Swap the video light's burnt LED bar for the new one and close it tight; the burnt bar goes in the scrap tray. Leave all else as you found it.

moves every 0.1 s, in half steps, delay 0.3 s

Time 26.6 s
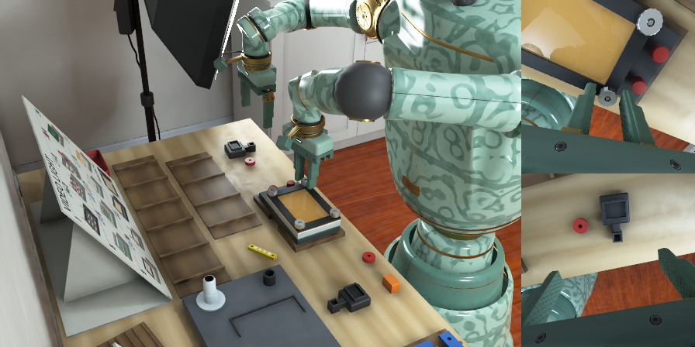C534 R495676571500600500455500590110e528634634 L520689520500600500437500577028e537602457

L502500499500610500500
L500500500500618500500
L500500500498620499500
L502500501500622500500
L502500501500622500500
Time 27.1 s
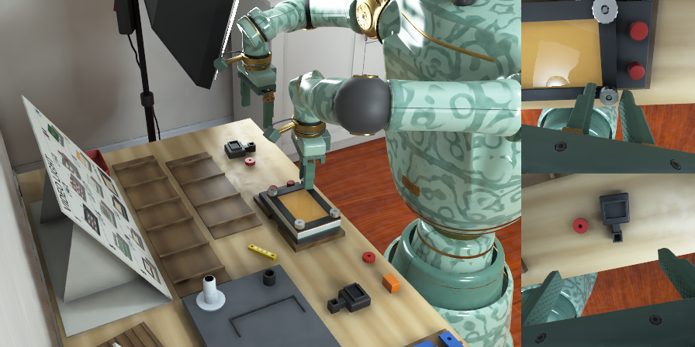C534 R495676571500600500455500590110e528634634 L521689519500600500492500600028e536606454

L500500500500620500500
L500500500500620500500
L500498500500620500500
L500498500499620502500
L500500500499620502500
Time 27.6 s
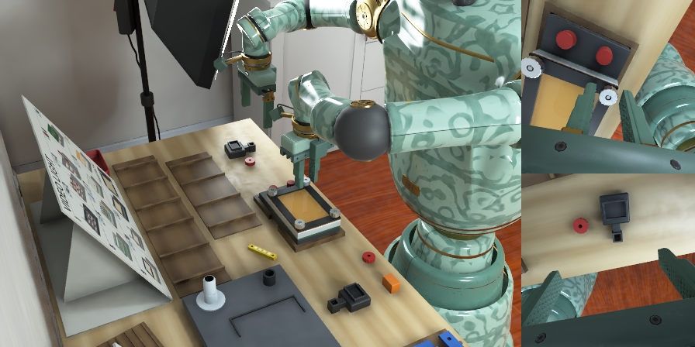C534 R495676571500600500455500589110e528634634 L521689519500600500587499550028e537616451

L502500501498620499500e507538498
L502500501498620499500
L499500502500620500500
L499498502500620500500
L500498500500620500500
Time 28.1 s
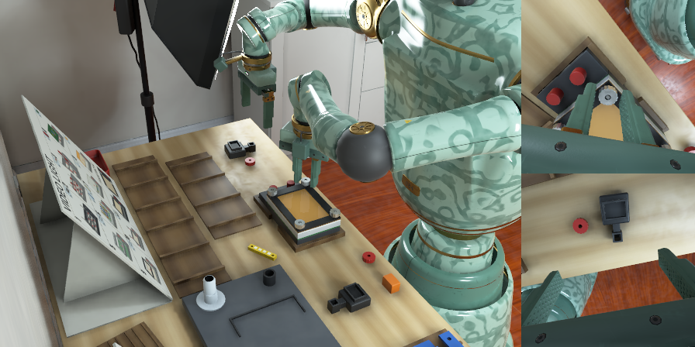C534 R495676571500600500455500590110e528634634 L521689519500600500583500444028e538625450

L502500501500620500500
L502500501500620500500
L500498500500620500500e512534503
L500498500500620500500
L500500500499620502482
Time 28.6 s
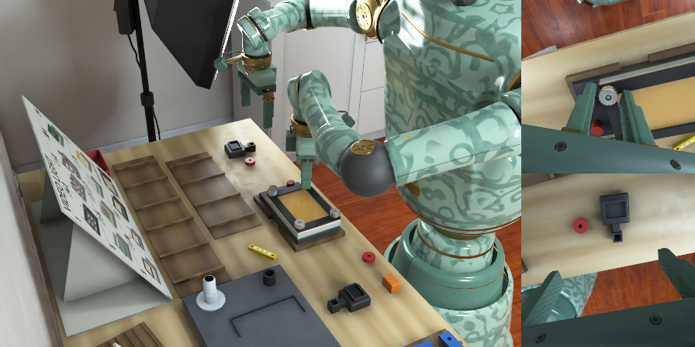C534 R495676571500600500455500590110e528634634 L521690519501600500486500401028e540633450

L500500500499590502500
L501500498500542500500
hold
hold
L501500498500468500500
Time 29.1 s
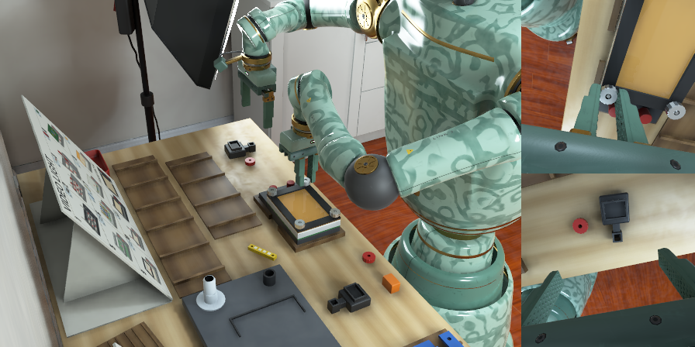C534 R495676571500600500455500590110e528634634 L521689519500600500411500455018e542640451

L501500498500420500500
L502500499500388500500e490478497
L502500499500378500500
L502500499500378500500
L502500501500378500500
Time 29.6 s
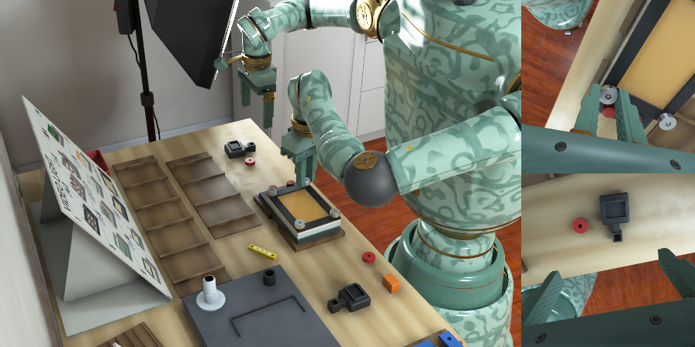C534 R495676571500600500455500590110e528634634 L521689519500600500433500426018e542638450

L502500501500378500500
L502500501500380500500e494474500
L504500501500380500500
L504500501500378500500
L502502501500380500500
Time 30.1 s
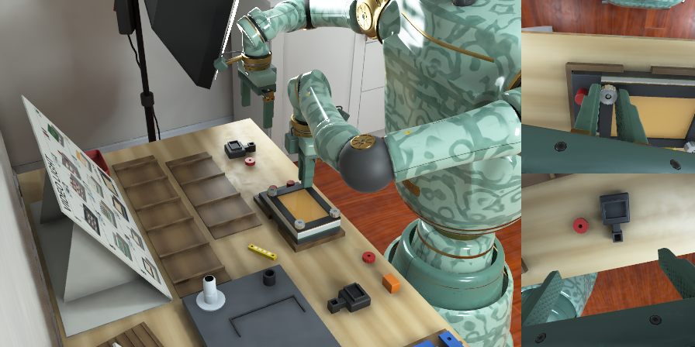C534 R495676570500600500455500589110e528634634 L520689519500600500538500408018e539630450

L502502501500380500500
L502502501500380500500
L502502501500380500500
L502502501499380502500e497474505
L500502500499380502500
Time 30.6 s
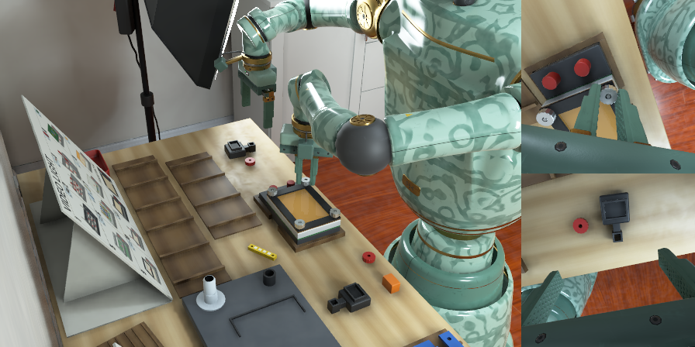C534 R495676571500600500455500589110e528634634 L521689519500600500600500494018e537622450

L500502500500378500500
L500502500500378500500
L500502500499380502500
L501502498499380502500
L501502498499380502500
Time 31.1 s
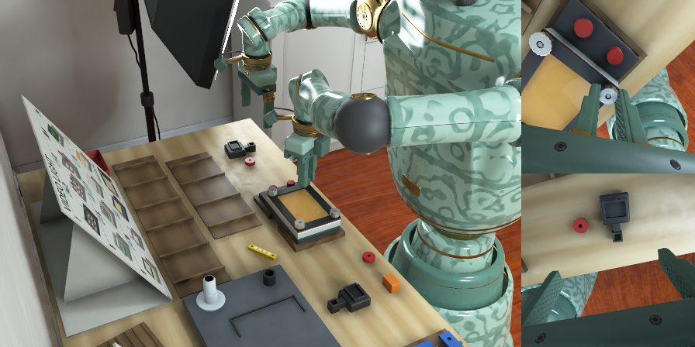C534 R495676571500600500455500590110e528634634 L521689519500600500549500587018e536613452

L501502498499380502500
L501502498500410500500
L499502496500458500500
hold
hold
